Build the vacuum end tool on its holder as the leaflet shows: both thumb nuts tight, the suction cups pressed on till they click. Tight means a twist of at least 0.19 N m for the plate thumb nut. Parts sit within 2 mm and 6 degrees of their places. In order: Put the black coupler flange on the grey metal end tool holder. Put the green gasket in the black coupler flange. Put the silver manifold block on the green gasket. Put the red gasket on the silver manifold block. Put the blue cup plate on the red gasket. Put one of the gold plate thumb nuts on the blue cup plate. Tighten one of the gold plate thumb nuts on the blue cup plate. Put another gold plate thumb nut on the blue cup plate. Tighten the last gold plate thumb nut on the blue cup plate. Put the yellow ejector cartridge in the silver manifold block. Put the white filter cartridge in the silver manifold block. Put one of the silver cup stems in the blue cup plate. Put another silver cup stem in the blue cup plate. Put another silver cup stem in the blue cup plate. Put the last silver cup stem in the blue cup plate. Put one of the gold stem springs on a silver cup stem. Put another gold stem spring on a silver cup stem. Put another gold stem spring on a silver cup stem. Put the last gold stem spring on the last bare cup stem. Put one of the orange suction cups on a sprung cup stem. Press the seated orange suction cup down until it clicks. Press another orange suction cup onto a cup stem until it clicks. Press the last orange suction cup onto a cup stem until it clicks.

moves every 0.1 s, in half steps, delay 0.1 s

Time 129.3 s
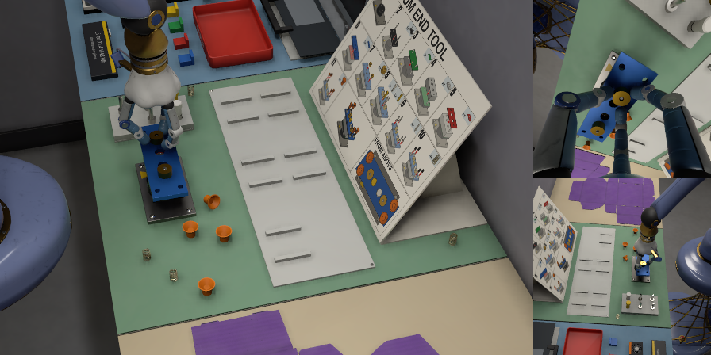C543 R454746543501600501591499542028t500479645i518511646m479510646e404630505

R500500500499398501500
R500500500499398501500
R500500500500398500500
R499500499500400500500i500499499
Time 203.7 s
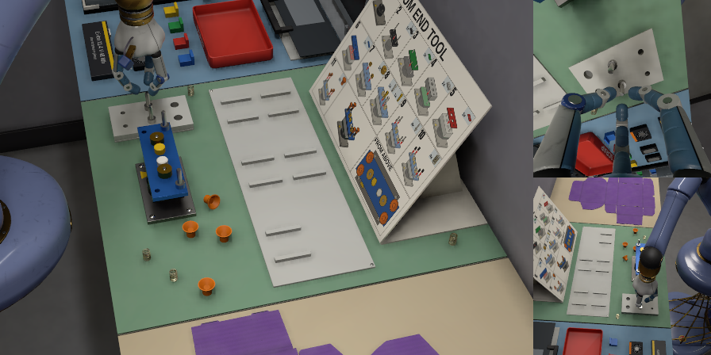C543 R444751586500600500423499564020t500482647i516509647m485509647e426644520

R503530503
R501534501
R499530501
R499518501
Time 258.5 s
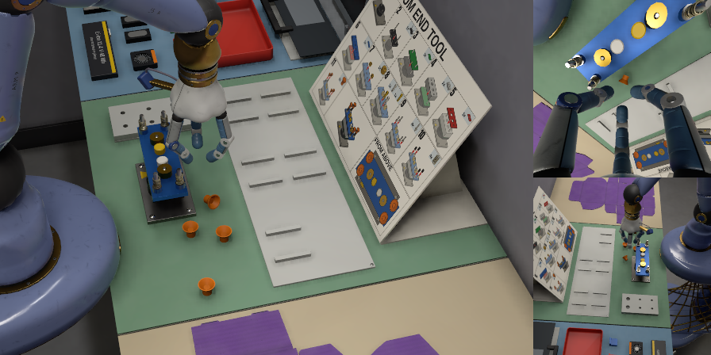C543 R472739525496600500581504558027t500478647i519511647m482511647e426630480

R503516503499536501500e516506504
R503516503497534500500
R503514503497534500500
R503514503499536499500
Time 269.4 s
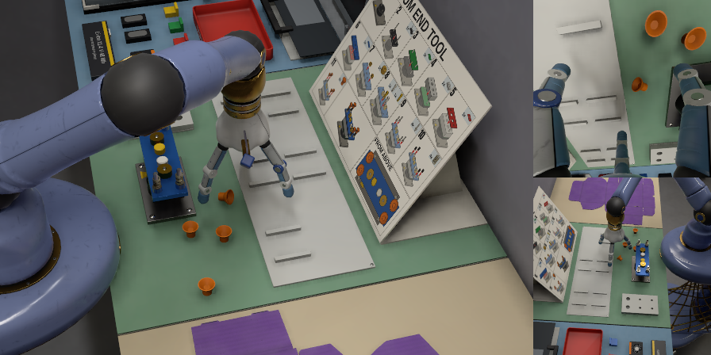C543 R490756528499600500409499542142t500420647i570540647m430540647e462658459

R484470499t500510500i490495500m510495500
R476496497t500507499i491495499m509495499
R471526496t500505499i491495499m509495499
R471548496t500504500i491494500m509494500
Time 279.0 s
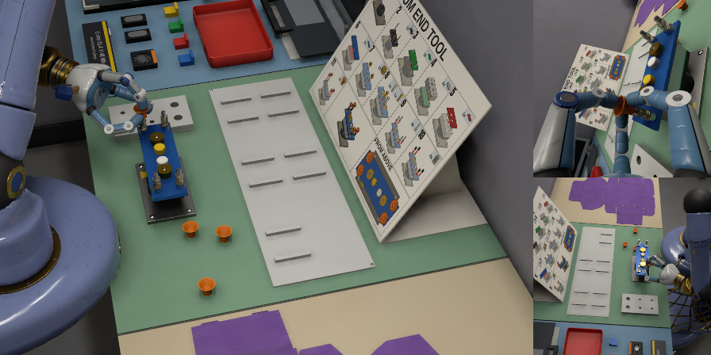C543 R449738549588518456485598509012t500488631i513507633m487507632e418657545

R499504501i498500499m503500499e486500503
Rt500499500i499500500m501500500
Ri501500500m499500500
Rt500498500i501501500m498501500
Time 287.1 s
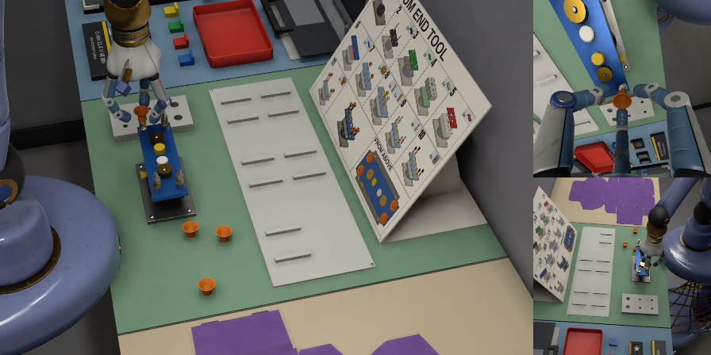C543 R446739551500600500419500558037t500473646i523513646m477513646e412628495

hold
hold
Rt500503500i497498500m503499500
Rt500504500i496498500m504498500
Rt500504500i496497500
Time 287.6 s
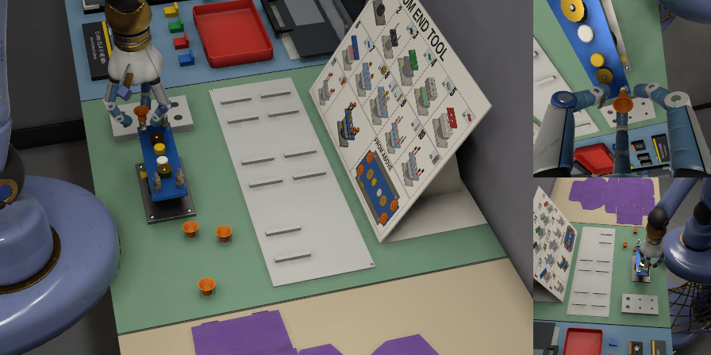C543 R447740551500600500419500558037t500474646i523513647m477513646e412628496

Rt500504500i496497500m504498500
Rt500504500i496497500m503498500
Rt500504500i496498500m503498500
Rt500504500i496498500m504498500
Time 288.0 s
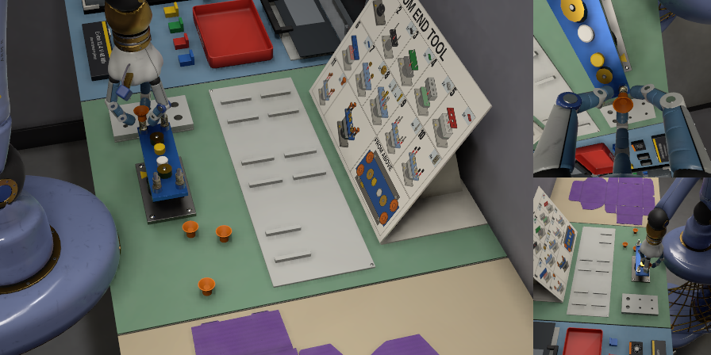C543 R447740551500600500419500558026t500479646i518510647m482511646e412628496

Rt500504500i496498500m504498500
Rt500504500i496498500m504498500
Rt500504500i495498500m504498500
Rt500504500i495497500m504498500
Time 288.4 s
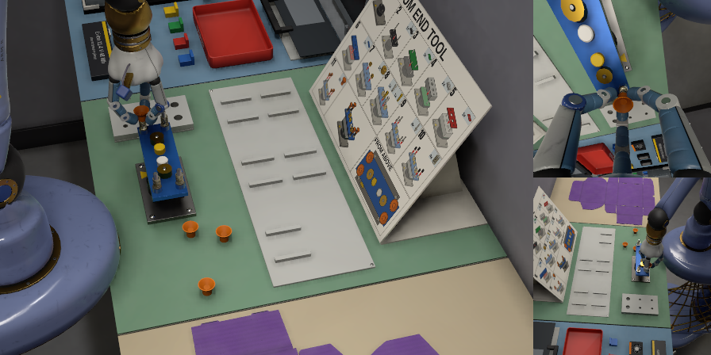C543 R447740551500600500419500558016t500484646i514508647m486508646e412628496

Rt500504500i498499500m502499500
Rt500501500i498499499
Rt500503498i494496496m506496497
Rt500506497i489494494m510494495
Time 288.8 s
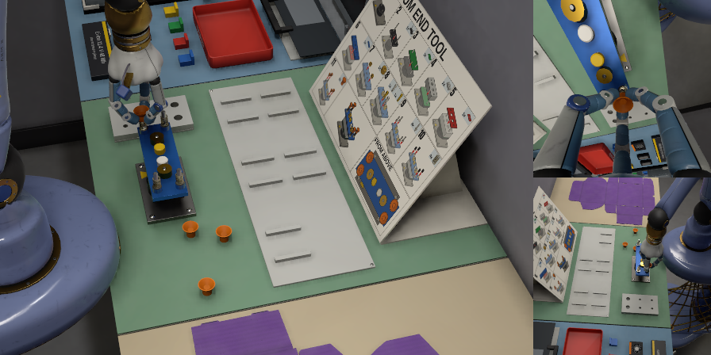C543 R447740551500600500419500558012t500487647i512507648m487508647e412628496

Rt500508496i487493493m512493493
hold
R500502500
R499506501m511495494
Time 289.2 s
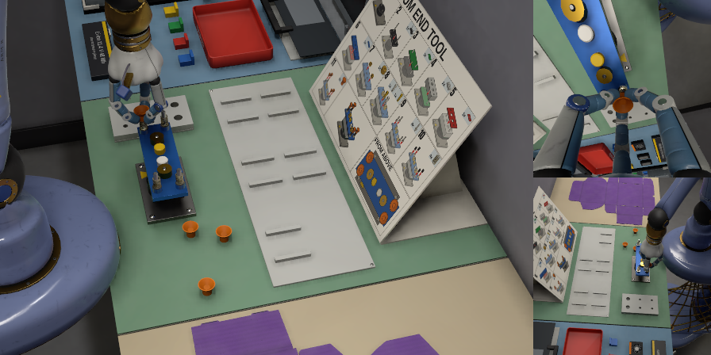C543 R447740551500600500419500558009t500488646i511506647m488506646e412628496

R499510501
Ri488494494
hold
R501498499
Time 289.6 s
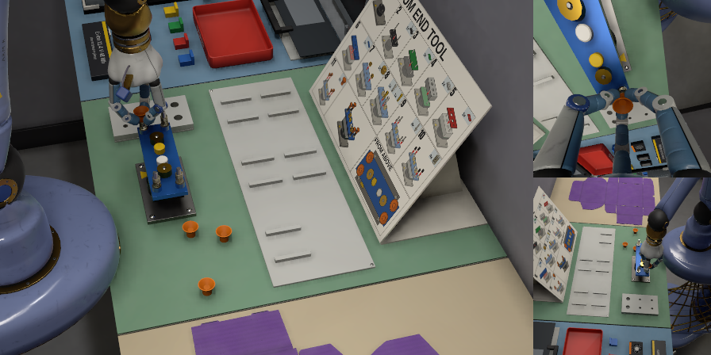C543 R446741551500600500419500558009t500488646i511506647m489506646e413628496

R501494499
R500492500
R500492500
hold
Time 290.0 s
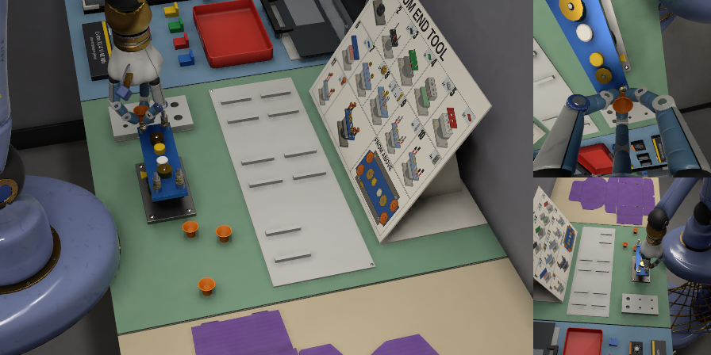C543 R446740551500600500419500558009t500488646i511506647m489506646e412628496

hold
R500502500
R500506500t500505497i491495495m508497496
R500506500t500502499i497498499m503499499
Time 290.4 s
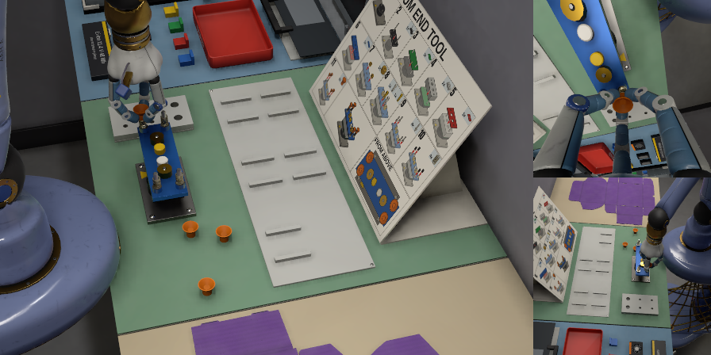C543 R446739551500600500419500558009t500488646i511506647m489506646e412628496

R500504500t500499500i501500500m499500500
Rt500499500i501501500m499500500
Rt500498500i501501500m498501500
Rt500498500i502502500m498501500
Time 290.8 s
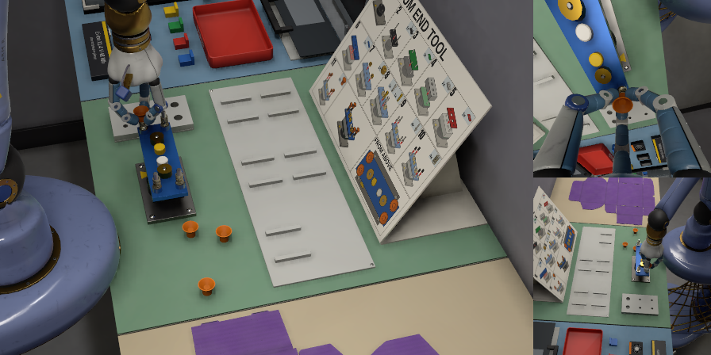C543 R446740551500600500419500558012t500486646i513507647m487507646e412628496

Rt500494500i506504500m495503500
Rt500490500i509505499m492505500
hold
hold
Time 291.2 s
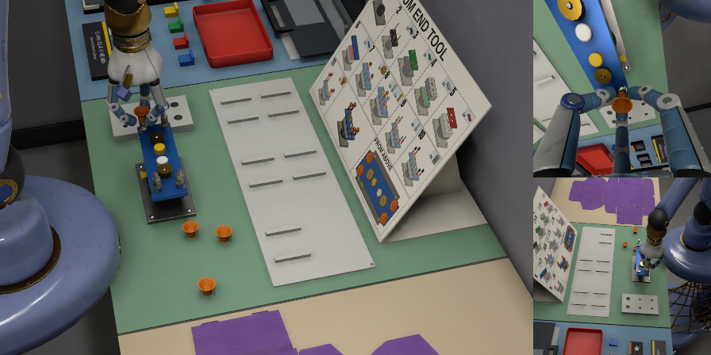C543 R446740551500600500419500558023t500480646i517510647m483509646e412628496

R501470499t500499500i501501500
R504438493t500498500i502502500m497502500
R508422480
R515420465
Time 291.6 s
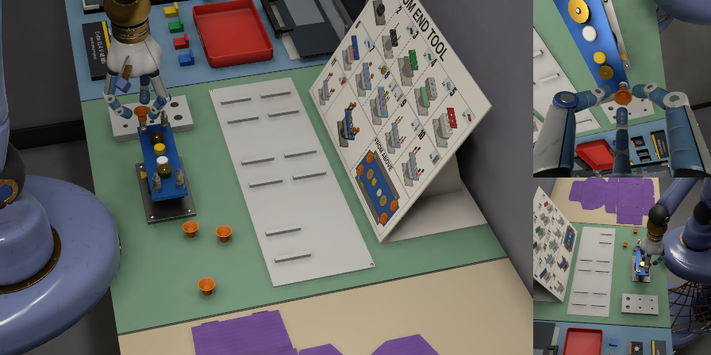C543 R447734550500600500419500558034t500475646i522512646m478512646e409627493

R526438442
R532466421
R537496409499500501500
R540518403
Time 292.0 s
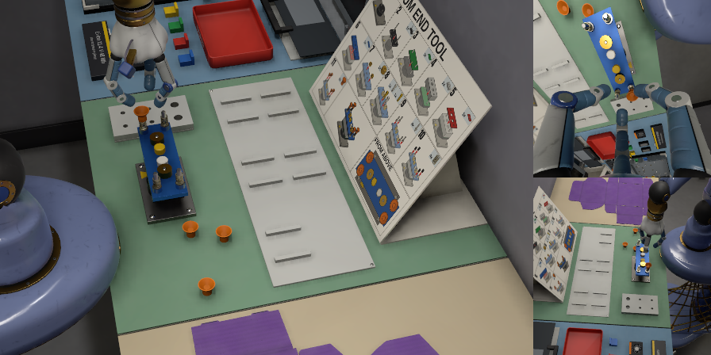C543 R453720535500600501419499558038t500474646i523514646m476514646e398626483

R537534404
R534544407
R534550409
R534550412
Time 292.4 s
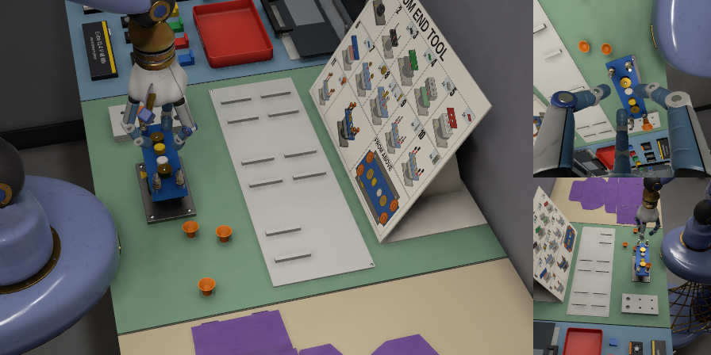C543 R460727517499600501419499558038t500473646i523514646m476514646e398626481

R533552411
R533556411
R534558412499502499500
R535558415
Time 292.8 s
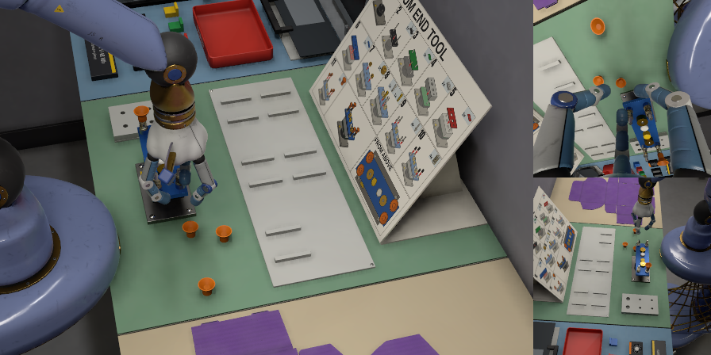C543 R468740495499600501419498558038t500473646i523514646m476514646e409626483

R532562418
R528564425
R519562447
R509554470
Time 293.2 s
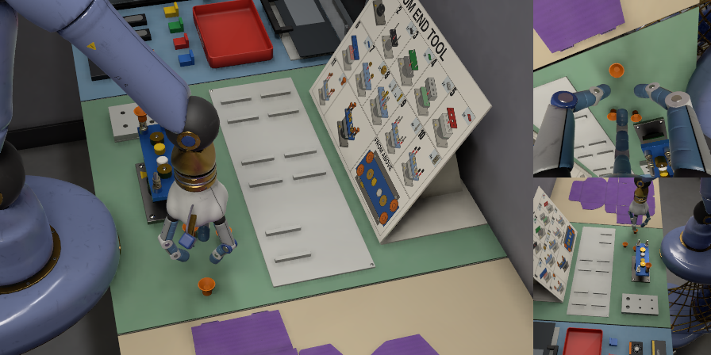C543 R474752480499600501419498559038t500473646i523514646m476514646e421628484

R502532486
hold
hold
hold
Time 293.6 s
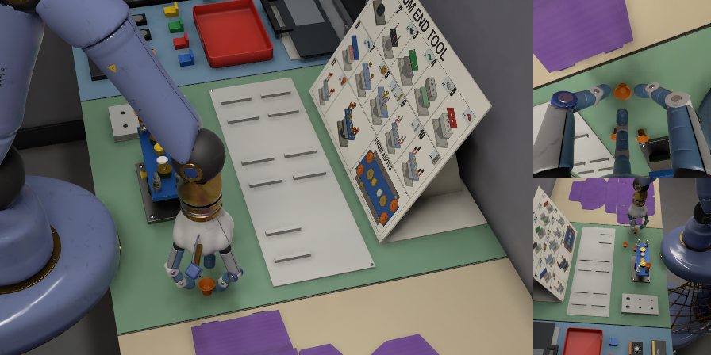C543 R475760476499600501419499559038t500473646i523514646m476514646e429631484

R500514500497500500500
R500526500
R500530500
R499526499
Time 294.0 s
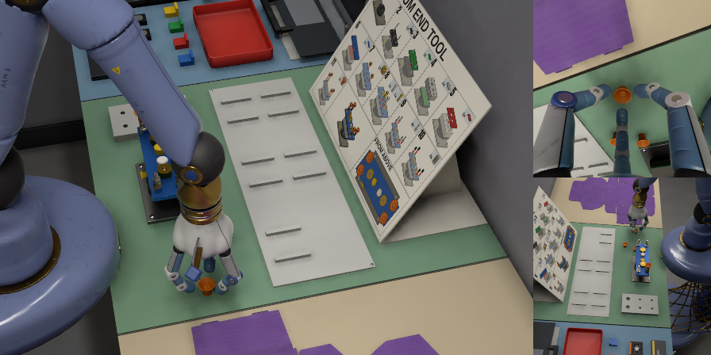C543 R475763476499600499419500559038t500473646i523514646m476514646e432632485

R499514499
R500504500
hold
Rt500502500i499499500m502499500
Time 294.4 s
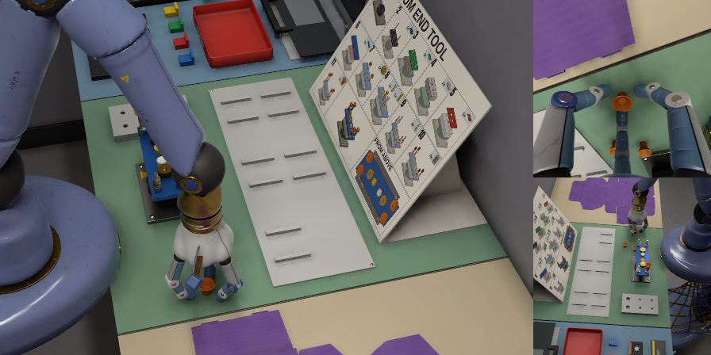C543 R475766476499600499419500559038t500473646i523514646m477514646e435633485

Rt500504500i497498500m504498500
hold
Rt500504500i497498500m504498500
Rt500504500i497498500m504498500
Rt500504500i497498500m504498500
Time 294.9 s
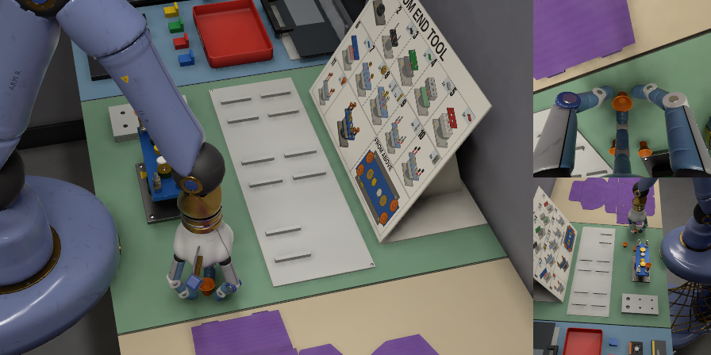C543 R475766476499600499419500559030t500478646i520512646m480512646e435633485

Rt500504500i497498500m504498500
Rt500504500i496498500m504498500
Rt500504500m504497500
Rt500504500i496498500m504497500
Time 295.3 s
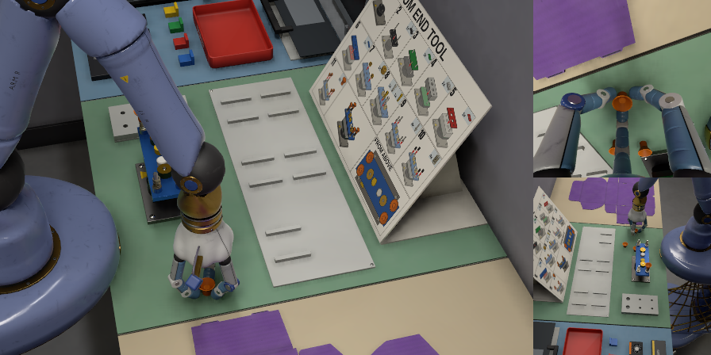C543 R475766476499600499419500559021t500483646i516510646m484510647e435633485

Rt500504500i496498500m504497500
Rt500504500i496498500m504497500
Rt500504500i496498500m505497500
Rt500499500i500499500m501499499
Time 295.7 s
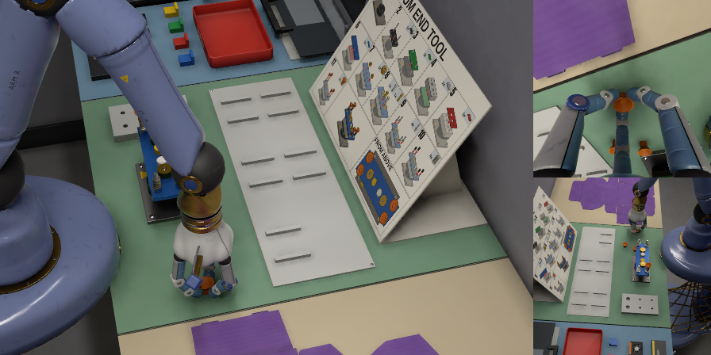C543 R475766476499600500419500559013t500487646i513508647m486508647e435633485

Rt500502499i496497498m506497497
Rt500506497i492495495m510495495
Rt500509496i489494494m511494494
R499496501t500508496
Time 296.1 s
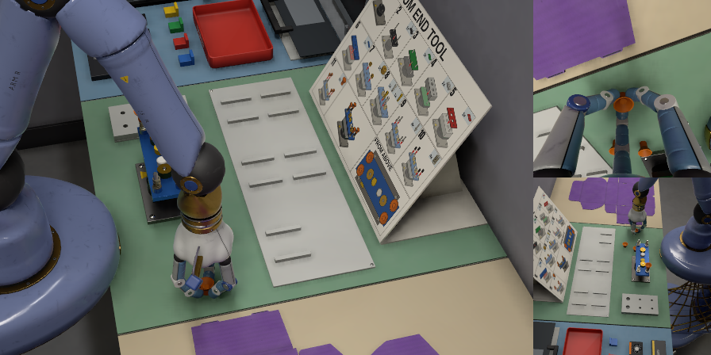C543 R475766476499600500419500559010t500488646i512507646m488507646e435633485

R496478507500502500500
R491456516500504500500
R482442535500506500500i489494494
R471436552500508500500
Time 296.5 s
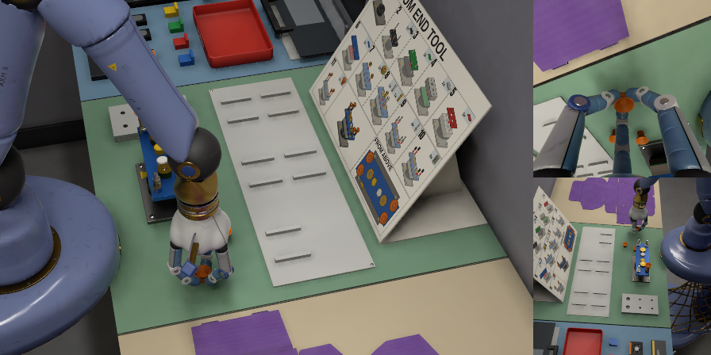C543 R473758480500600499421500561010t500489646i512507646m489507646e425630485

R464438560500508500500
R462442565501508501500
R462446568500510503500
R462446571500510503500
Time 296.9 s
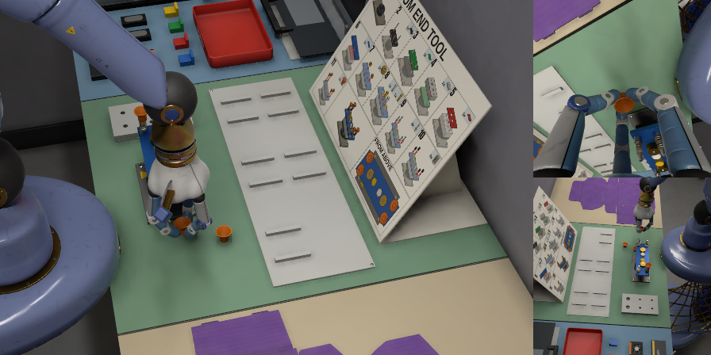C543 R466746493500600499425501566009t500489646i512507646m489506646e410626484

R462448571501508501500
R462454571503508503500
R467466565503508503500
R473478556501506501500
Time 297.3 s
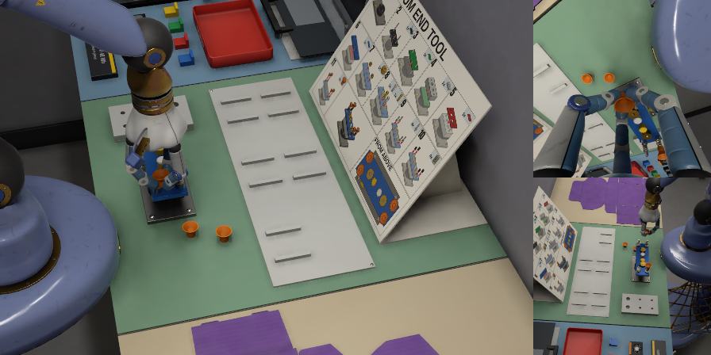C543 R458735508500600499429501571009t500489646i512507646m489506646e398626480

R483500533
R493516513
R499514504
R500506503501500501500
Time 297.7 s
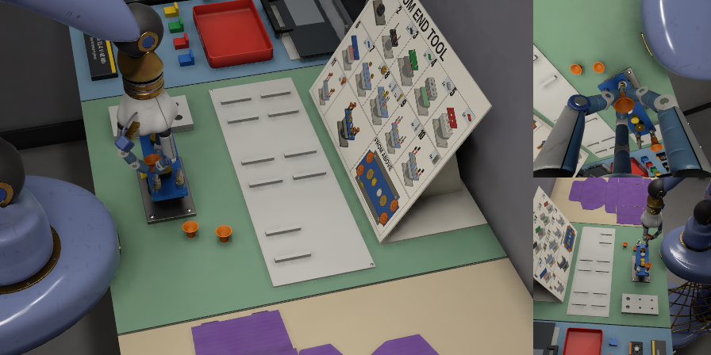C543 R455736514500600499431500572009t500489646i512507646m489506646e397626481

hold
hold
R504502496507502507500
R507502493516502512500
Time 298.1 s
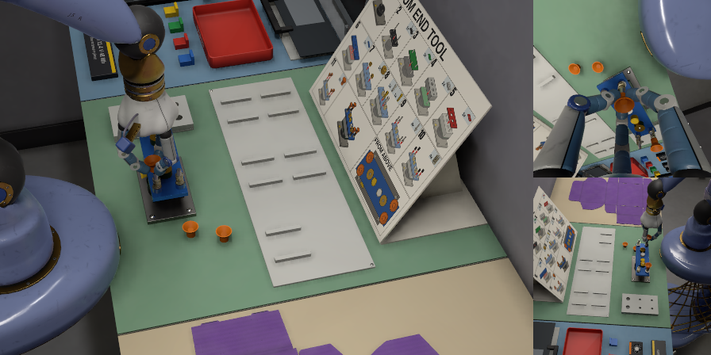C543 R455736514499600501431499572009t500489646i512507646m489506646e398626481

R505502494512500508500
hold
hold
hold
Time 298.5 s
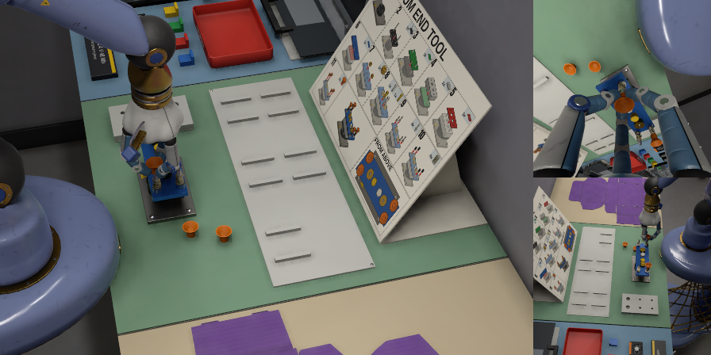C543 R455737514494600507431491572009t500489646i512507646m489506646e400626481

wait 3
R499500499
Rm509496496
hold
R500500500
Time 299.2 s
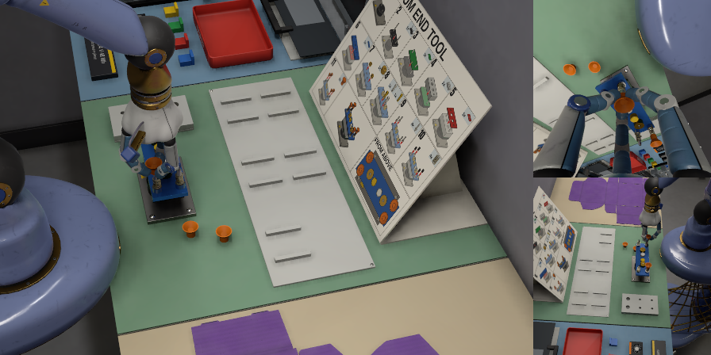C543 R455737513494600507431491572009t500489646i512507646m489506646e400626481

hold
hold
R500502503
R500506503
R500510500
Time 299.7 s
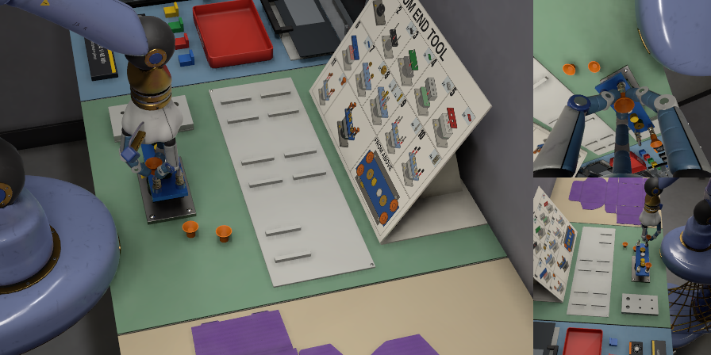C543 R455737514494600507431491572009t500489646i512507646m489507646e400626481

R501510499
hold
hold
hold
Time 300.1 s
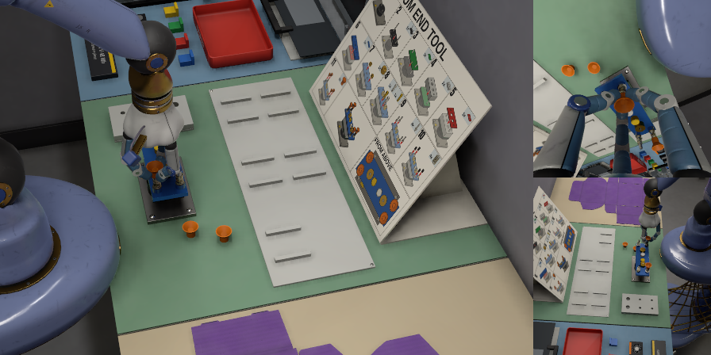C543 R455739514494600507431491572009t500489646i512507646m489507646e401626482

R499508501
R499516501
R500512500
hold
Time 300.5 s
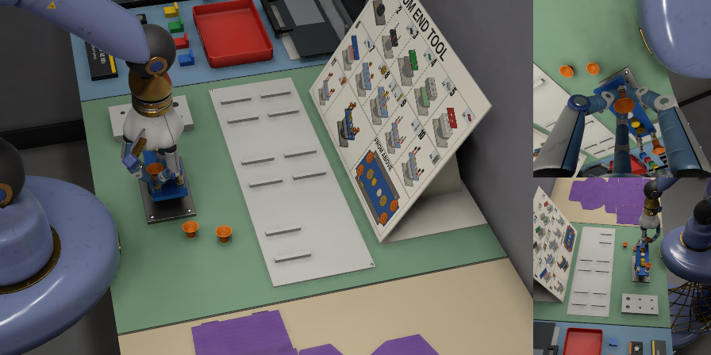C543 R455740514494600507431491572009t500489645i512507646m489506646e402626483

R499500501
R499496501
R500494500
R500492500
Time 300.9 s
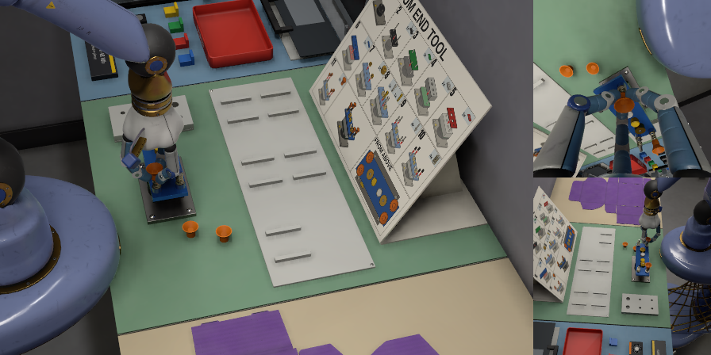C543 R455740514494600507431491572009t500489646i512507646m489507646e402626483

R500494500
R500498500501498501500
hold
hold
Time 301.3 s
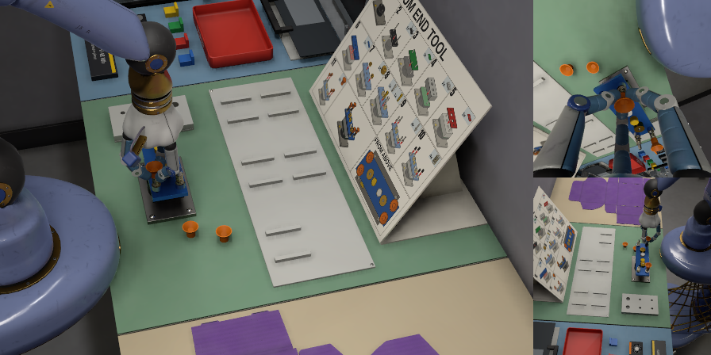C543 R455739514493599508431490571009t500489646i512507646m489507646e402626482

R500502500
R501506499t501505498i491496496m507497497
R501506499t500502499i497499499m502499499
Rt500499500i501500500m499500500
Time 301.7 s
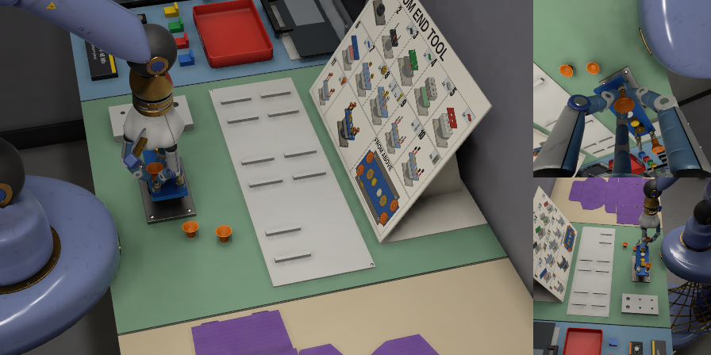C543 R455740514493599508431490572010t500489646i512507646m488507647e402626483

Rt500499500i501500500m499501500
R501500501t500498500i501501500m498501500
Rt500498500i502501500m498501500
Rt500493500i505503500m495503500
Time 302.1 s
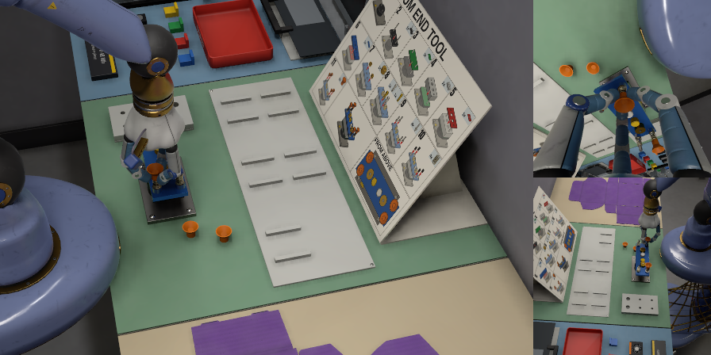C543 R455740514493599508431490572014t500487646i514508647m487508647e403626483

Rt500489501i508505500m492505500
Rm493504500
Ri504502500
Rt500498500
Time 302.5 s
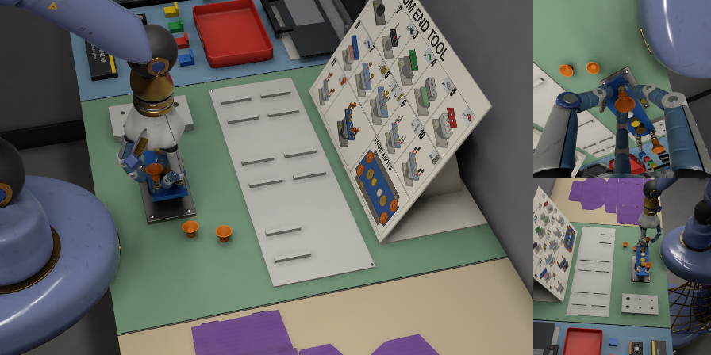C543 R455740514493599508431490572031t500477647i521512647m480512647e403626483

R500482500t500499500
R500458500t500499500i501500500
R504440498499502501500t500497500i502501500m498501500
R514430494
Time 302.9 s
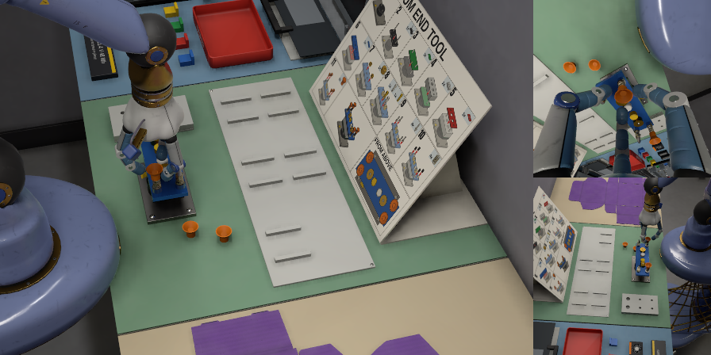C543 R456734514493599508431490572034t500475647i522512647m479512647e399626481

R528446485499502504500
R539470476499502504500
R539508476499502504500
R533544479
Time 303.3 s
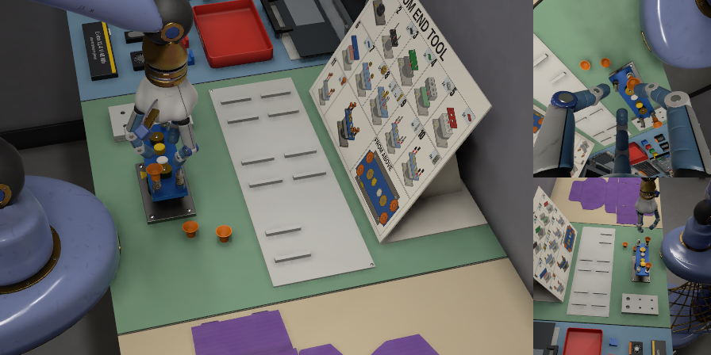C543 R462725510491599507432489573038t500473647i524513647m477513647e398626480

R526574486499504501500
R518594492497504503500
R511602494499502504500
R504598496500504503500
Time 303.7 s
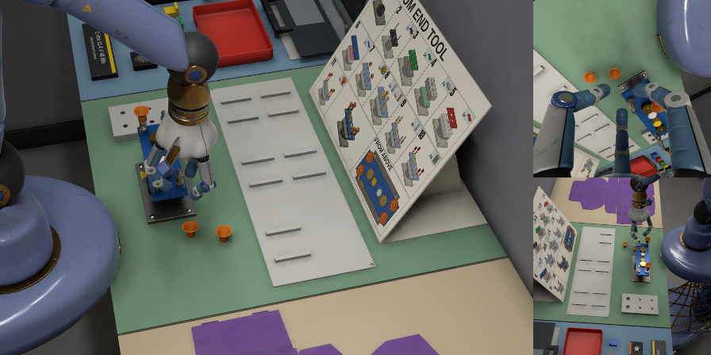C543 R467742507488599506434487574038t500473647i524513647m477513647e412627486

R501584496
R500562500499502499500
R499536501
hold
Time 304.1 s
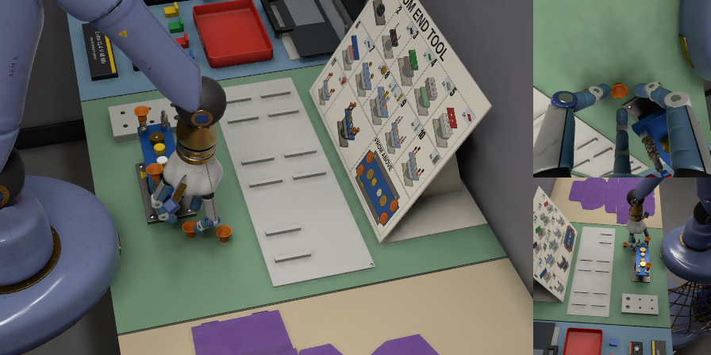C543 R467759507486599506436487576038t500473647i524513647m477513647e428631493

hold
hold
hold
hold
R501512501
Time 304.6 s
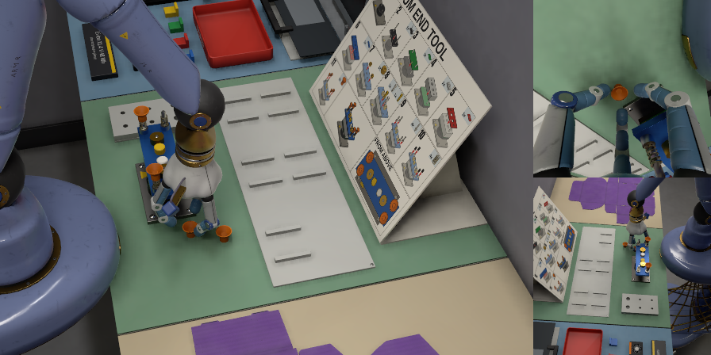C543 R467759507487599506436487576038t500473647i524513647m477513647e429631493

R504524501
R503528500
R501526499
R501514499
